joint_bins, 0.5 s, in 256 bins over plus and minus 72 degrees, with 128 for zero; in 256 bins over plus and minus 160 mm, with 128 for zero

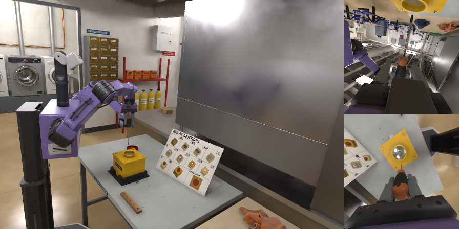R joints 141 12 63 94 -12 -92 2, 422 19 345, 0 3 -100, -100 0 0, 33. L joints 130 56 35 123 49 -49 65, 419 45 309, -1 -100 -7, 100 -1 0, 56. Torso joints 745. Base. Camera 219 -1345 809, 33 90 -28, 95 -32 8

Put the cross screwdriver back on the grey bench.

128 128 128 128 128 128 128 63 125 125 132 128 131 131 125 152 128 128 128 128
